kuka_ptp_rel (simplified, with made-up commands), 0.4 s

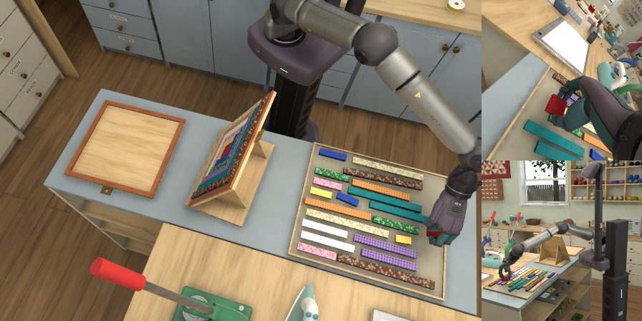R joints -76 70 18 38 -55 58 75, 254 724 969, 0 0 -100, 89 46 0, 39, tips 15 19 124, 23 73 125, 6 73 125, -10 42 56, -22 42 51. Torso joints 745. Base. Camera 819 525 1894, -33 -31 -89, -70 72 1

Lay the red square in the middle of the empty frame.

PTP_REL {A1 8.22, A2 -17.81, A3 -0.41, A4 24.37, A5 0.35, A6 -6.95, A7 2.01}
GRIP(24.7)
